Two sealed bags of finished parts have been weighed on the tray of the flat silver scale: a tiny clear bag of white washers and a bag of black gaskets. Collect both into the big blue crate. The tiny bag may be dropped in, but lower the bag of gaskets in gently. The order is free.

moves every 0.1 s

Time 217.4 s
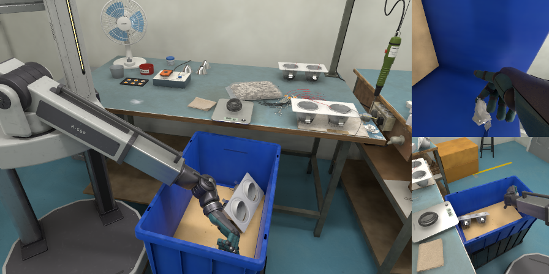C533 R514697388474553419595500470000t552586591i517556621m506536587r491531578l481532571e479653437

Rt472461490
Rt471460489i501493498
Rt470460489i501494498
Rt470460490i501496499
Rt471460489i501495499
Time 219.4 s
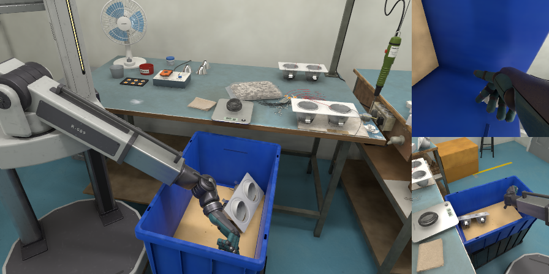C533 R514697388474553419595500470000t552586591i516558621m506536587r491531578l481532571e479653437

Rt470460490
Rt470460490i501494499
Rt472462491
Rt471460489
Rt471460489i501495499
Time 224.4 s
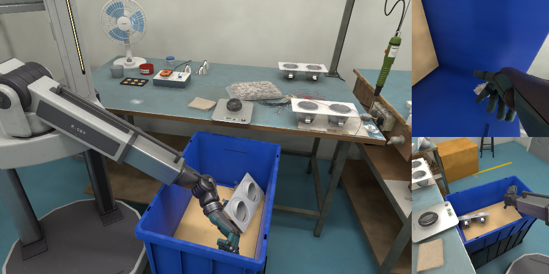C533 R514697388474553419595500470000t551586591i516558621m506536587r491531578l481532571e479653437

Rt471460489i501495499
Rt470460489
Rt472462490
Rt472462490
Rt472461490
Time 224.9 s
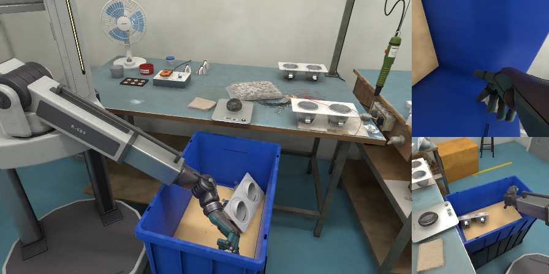C533 R514697388474553419595500470000t552586591i516558622m506536587r491531578l481532571e479653437

Rt470460490
Rt471462491
Rt472462491
Rt471460489
Rt470460489i501493498
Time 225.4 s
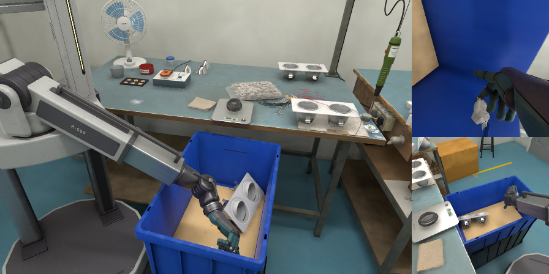C533 R514697388474553419595500470000t552586591i516558622m506536587r491531578l481532571e479653437

Rt471462491
Rt472461490i501493498
Rt472462491i501493498
Rt472462491
Rt470460490i501495499
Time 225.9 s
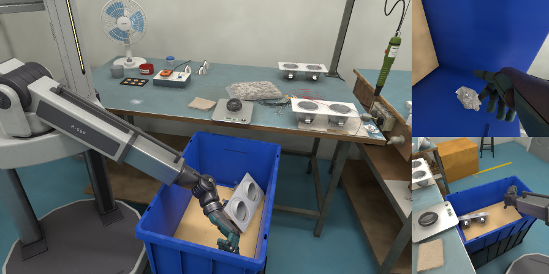C533 R514697388474553419595500470000t552586591i517555621m506536587r491531578l481532571e479653437

Rt471461491
Rt470460490i501496499
Rt472462491
Rt472462491
Rt471460489i501494499
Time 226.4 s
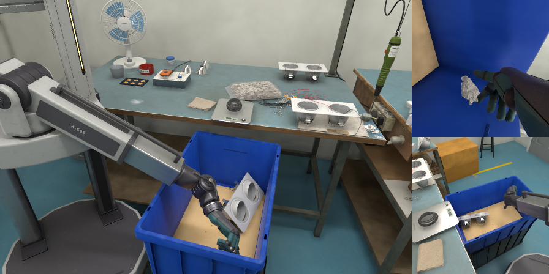C533 R514697388474553419595500470000t552586591i516558621m506536587r491531578l481532571e479653437

Rt471461491i501495499
Rt471461491
Rt470460490
R499499497504500499500t470460490i501494499
R499497495511500497500t472462491i501493498
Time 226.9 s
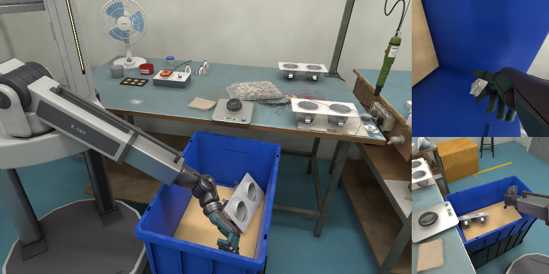C533 R514697387475555420595500470000t551586592i516558622m506536587r491531578l481532571e479652436

R498496494514500496500t471460489
R498496494513499496500t471460489
R499498495508499497500t470460489
R500499498t472461490
R500499499501500500500t472461490
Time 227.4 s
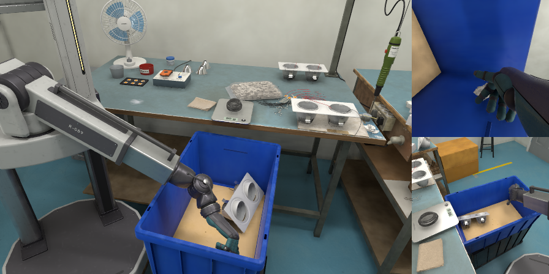C533 R514696386479569431596500471000t551586592i517555621m506536587r491531578l481532571e476646430

Rt472461490
Rt470460490
Rt472462491i501495499
Rt472461490i501494499
Rt471460489
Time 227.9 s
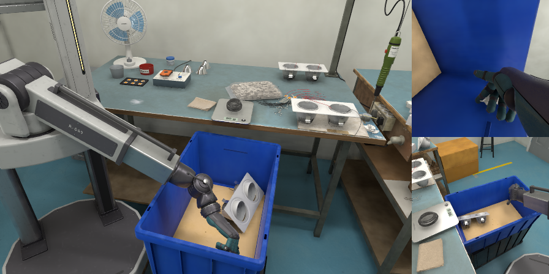C533 R514696386478569431596500471000t552586591i516557621m506536587r491531578l481532571e476645430

Rt471462491
Rt472462491i501491498r501501501
Rt470460489i502490497
Rt471462491i502490497l499500500
Rt472461490i502490497l500501500
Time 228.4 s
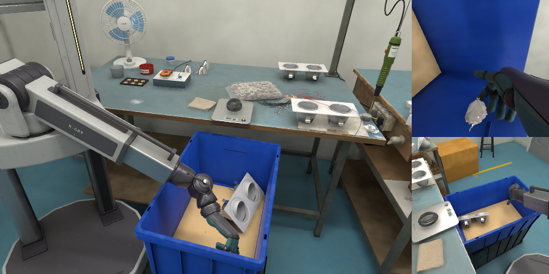C533 R514696386478569431596500470000t552586591i517554620m506536587r492532578l481532571e476645430

Rt470460489i501492498r499500500
Rt471462491i501494498
Rt470460489i501494498
Rt472462491i501495499
Rt472462490l499499500
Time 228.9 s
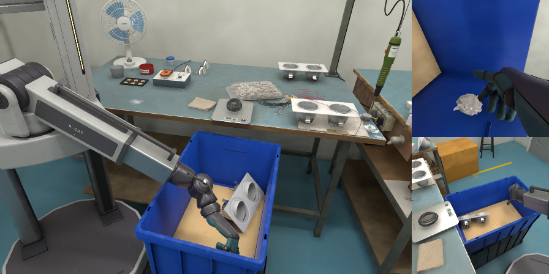C533 R514696386478569431596500470000t552586591i517555621m506536587r491532579l481533571e476645430

Rt470460490i501496499
Rt471462491i501496499l501500500
Rt470460490i501496499
Rt472462491
Rt472462490l499500500
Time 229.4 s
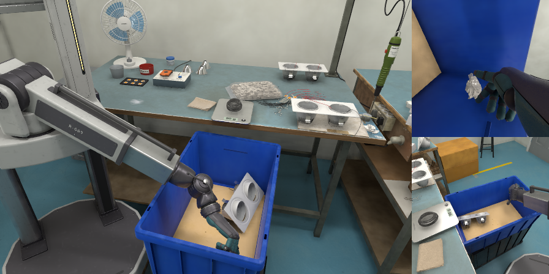C533 R514696386478569431596500470000t552586591i516558621m506536587r491532579l481532571e476645430

Rt470460490
Rt471462491i501494498
Rt470460489i501493498l501500500
Rt472462491i501492498
Rt472462490
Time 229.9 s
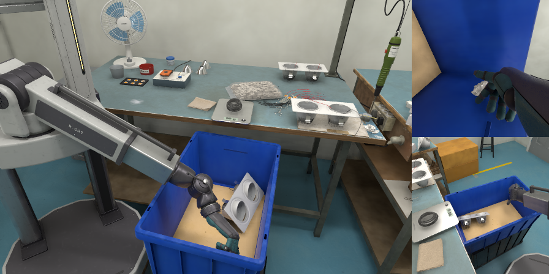C533 R514696386478569431596500470000t551586591i517556621m506536587r491532579l481532571e476645430

Rt471460489i501494499l499500500
Rt472462491i501494498
Rt470460489i501493498
Rt471462491i501492498r500499499l501500500
Rt472461490i502491497
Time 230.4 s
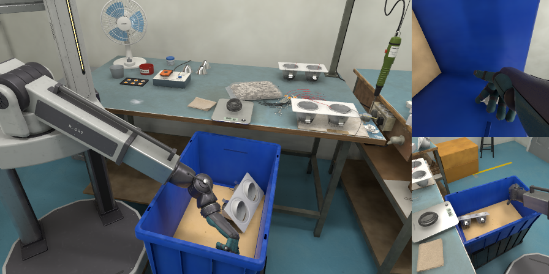C533 R514696386478569431596500471000t552586591i517556621m506536587r491531578l480532571e476645430

Rt470460489i502491497
Rt472462491i502490497l499500500
Rt470460489i502490497r501500500
Rt472462491
Rt472462490l501500501
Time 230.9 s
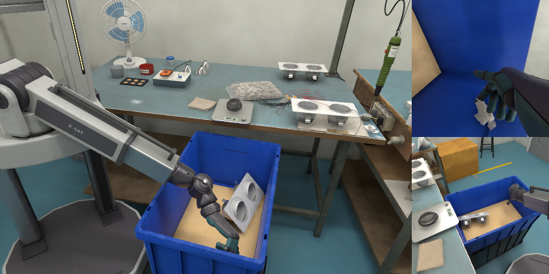C533 R514696386478569431596500470000t552586591i518554621m506536586r492531578l480532570e476645430

Rt470460489i501489496r499500500
Rt471462491i501488495r499500500l501500500
Rt470460490i502488496l499500500
Rt470460490i502491497
Rt471462491i501496499
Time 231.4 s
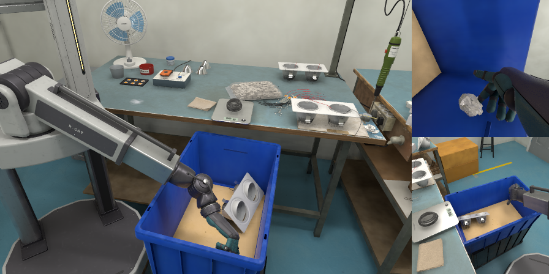C533 R514696386478569431596500470000t552586591i518550619m506536587r491531578l480532571e476645430

Rt470460489i500497499
Rt471462491i500496499l501500500
Rt471462490i501496499
Rt470460490i501497499l500500499
Rt471462491l499500500
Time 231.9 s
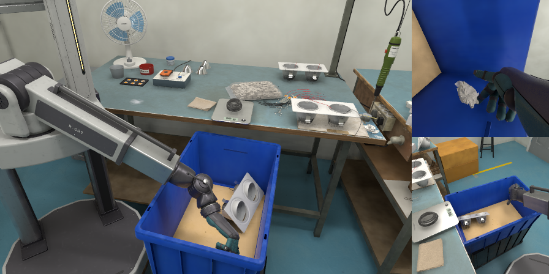C533 R514696386478569431596500470000t552586591i517555621m506536587r491531578l481532571e476645430

Rt470460489i501494498
Rt471462491l501500500
Rt472462490
Rt470460489l501500500
Rt472462491i501495499
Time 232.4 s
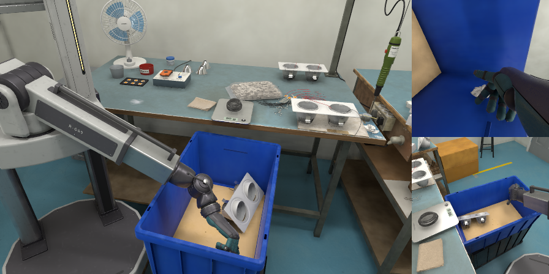C533 R514696386478569431596500470000t552586591i517554620m506536587r491531578l481532571e476645430

Rt470460489l499500500
Rt472462491i501494498
Rt472462490i501492498
Rt470460489i501491497l501500500
Rt471462491i502490497
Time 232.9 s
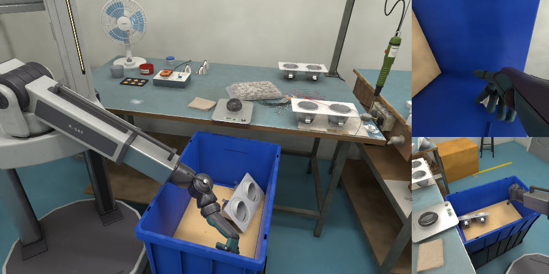C533 R514696386478569431596500471000t552586591i517554621m506536587r491531578l480532571e476645430

Rt470460489i502491497
Rt472462491i502491497l499500500
Rt471462490i501493498r500501500
Rt470460490
Rt471462491i501493498r501501500l501500500
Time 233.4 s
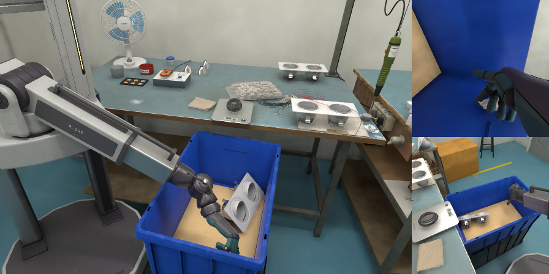C533 R514696386478569431596500471000t552586591i517554620m506536587r491532578l480532571e476645430

Rt470460489i501492497
Rt471462491i502491497
Rt471462490
Rt470460489i502491497r499499500
Rt471462491
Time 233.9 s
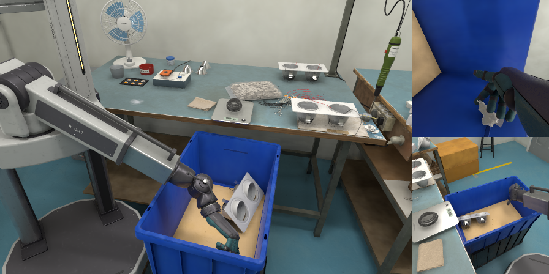C533 R514696386478569431596500470000t552586591i518552620m506536587r492532578l481532570e476645430

Rt470460489
Rt471462491i501490496l499500500
Rt471462490i501489495
Rt470460490i502489496
Rt471462491i501494497l501500500
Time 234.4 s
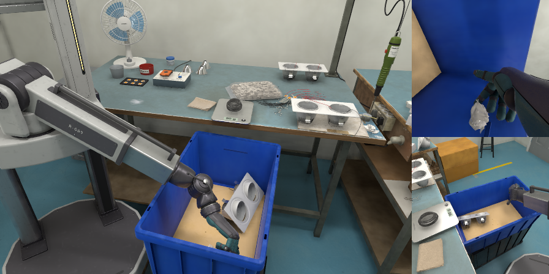C533 R514696386478569431596500470000t552586591i518548618m506536587r491531578l480532570e476645430

Rt470460489
Rt471462491i501492496
Rt471462490i501492497l499500501
Rt470460490i502491497
Rt471462491i501494498
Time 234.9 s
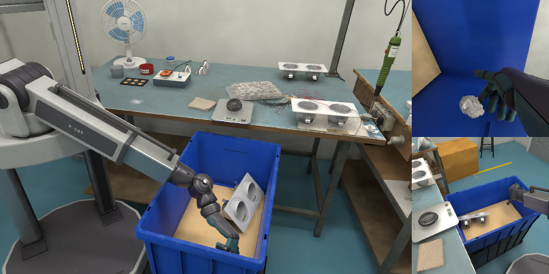C533 R514696386478569431596500470000t553586591i518550619m506536587r491531578l480532571e476645430

Rt469460489
Rt471462491i500497499l501500500
Rt471462490i500497499
Rt471462491i501497499l500500499
Rt470460490i501497499l499500500
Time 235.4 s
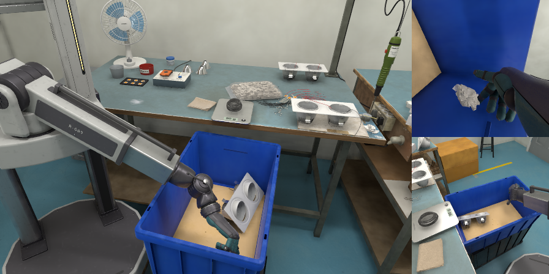C533 R514696386478569431596500470000t553586591i517554621m506536587r491531578l481532571e476645430

Rt471462491i500497499
Rt471462491l501500500
Rt470460490i501497499
Rt471462491i501496499
R499500498500501499500t471462490i501495499
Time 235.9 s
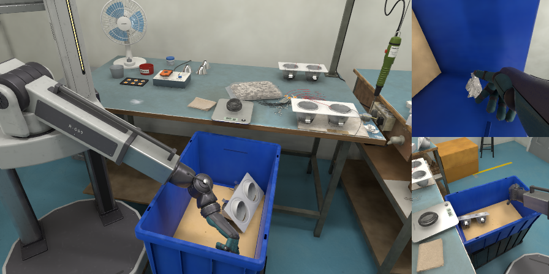C533 R514696386478569431596500470000t552586591i517557621m506536587r491531578l481532571e476645430

R499501496t470460490l499500500
R499501495t470460490i501494498
R498500495t472462491
R498499496t471460489i501493498l501500500
Rt470460489i501494498
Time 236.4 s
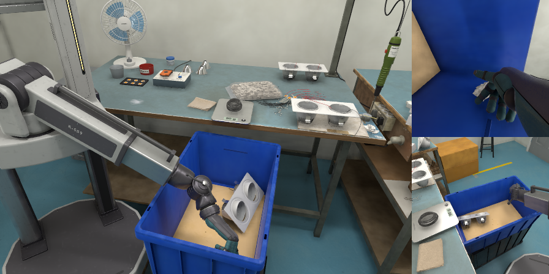C533 R513696384478569431595500470000t552586591i517554620m506536587r491531578l480532571e475646428

R500500499t470460489i501493498
Rt472462490i501494498l499500500
Rt472462490i501494498
Rt472462490
Rt470460489i501493498l501500500
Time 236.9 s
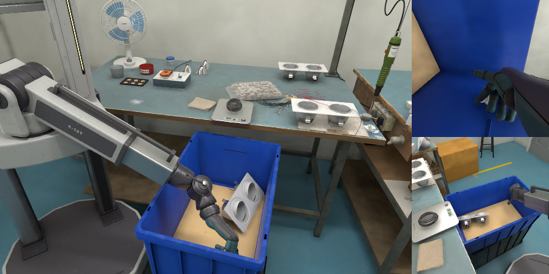C533 R513696384478569431595500470000t552586591i517553620m506536587r491531578l480532571e475646428

Rt471462491i501493498
Rt471462491
Rt471462491l499500500
Rt471461490i502490497
Rt471462491
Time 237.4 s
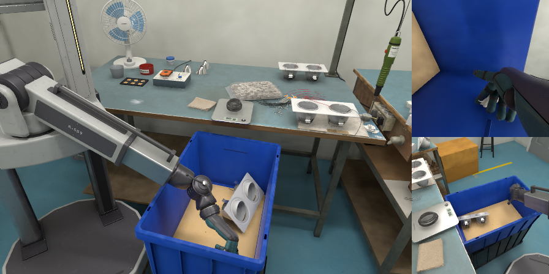C533 R513696384479569431595500470000t552586591i517554621m506536587r491531578l480532570e475646428

Rt471462491i502489496m500501501l501501500
Rt471462491i502489496
Rt470460490
Rt471462491i502490496l500500501
Rt471462491i502489496l499499501
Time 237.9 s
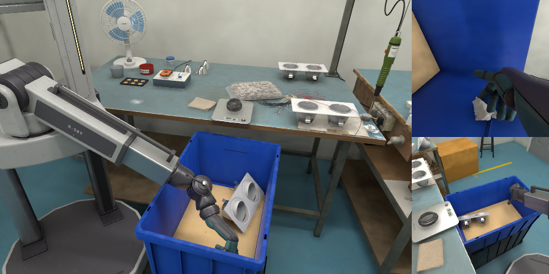C533 R513696384478569431595500470000t552586591i518550619m506536587r491531578l481533570e475646428

Rt470460490i501490496
Rt470462491
Rt471462491i500491496l501500500
Rt469461490
Rt469460490l499500500
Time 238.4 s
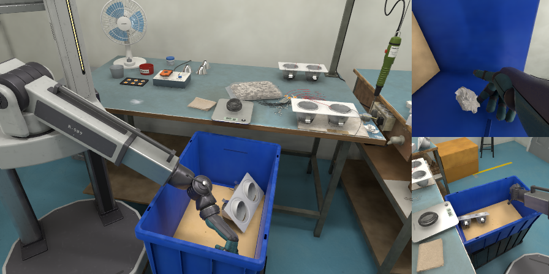C533 R513696384478569431595500470000t553586591i518549619m506537587r491531578l481532571e475646428

Rt471462491i501493497m500499500l499500500
Rt470461489i501495498
Rt471462490i500497499l501501500
Rt469460490i500498499
Rt470460490
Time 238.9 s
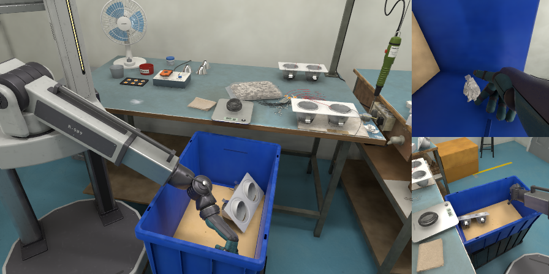C533 R513696384478569431595500470000t552586591i517553620m506536587r491531578l481532571e475646428

Rt471462491l499500500
Rt470460489i501496499l500499500
Rt471462490l499499500
Rt470460490l501500500
Rt470460489i501496499
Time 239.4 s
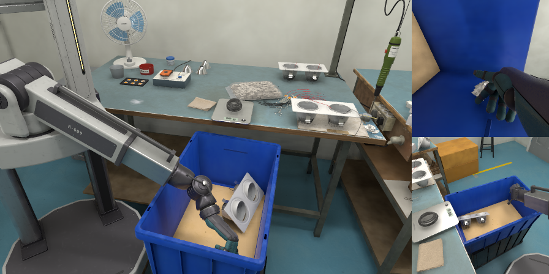C533 R513696384478569431595500470000t552586591i517555621m506536587r491531578l480532571e475646428

Rt471462491i501493498
Rt470460489i501492498
Rt470460489i501491497l499500500
Rt470460489i502491497m500501500
Rt472462490i502491497
